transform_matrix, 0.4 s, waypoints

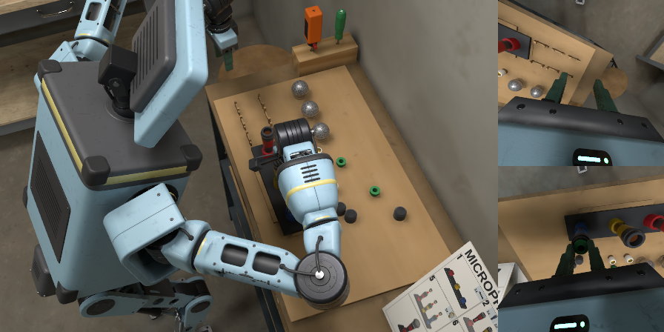R 384 -223 153, 0 -1 -100, 9 100 -1, 25. L 421 198 209, 0 0 -100, 1 100 0, 50. Base. Camera 23 -818 1291, 22 52 -83, 88 -48 -6
right matrix: -0.996 0.091 -0.003 0.384 0.091 0.996 -0.006 -0.223 0.003 -0.006 -1.000 0.153; gripper: 0.025
left matrix: -1.000 0.014 0.002 0.421 0.014 1.000 0.002 0.198 -0.002 0.002 -1.000 0.209; gripper: 0.050
base: 0.000 0.000 0.000

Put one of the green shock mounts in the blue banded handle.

right matrix: -0.996 0.092 -0.003 0.384 0.092 0.996 -0.005 -0.223 0.002 -0.006 -1.000 0.150; gripper: 0.045
